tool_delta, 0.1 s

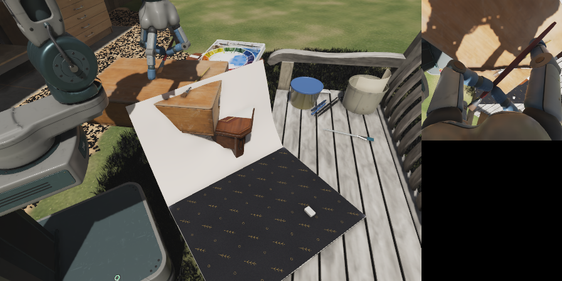R -149 300 674, 0 100 0, 96 0 -28, 2, tips 0 -10 128, 102 0 153, 0 11 127, -102 0 153. Camera 705, -4 69 72, 100 6 0

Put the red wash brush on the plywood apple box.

R526469509500500502498t500503497i500500500m500497498r501500500
